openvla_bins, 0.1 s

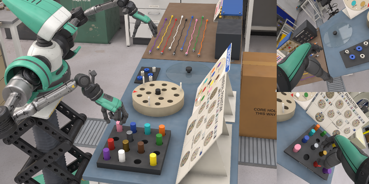R -95 115 1584, 6 85 52, 99 0 -11, 37, tips 15 21 124, 24 73 125, 7 73 125, -10 40 66, -22 39 59. L 33 -315 2178, 5 86 51, -100 1 9, 96, tips 15 12 123, 21 -106 124, 4 -106 125, -13 -107 122, -28 -104 102. Base. Camera 1039, -5 -85 -52

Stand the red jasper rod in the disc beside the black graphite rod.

124 139 126 128 129 129 98 128 128 128 128 128 128 128 128 128 128 128 128 128 128 128 128 128 128 128 128 128 255 128 128 128 128 128 128 128 128 128 128 128 128 128 128 128 128 128 128
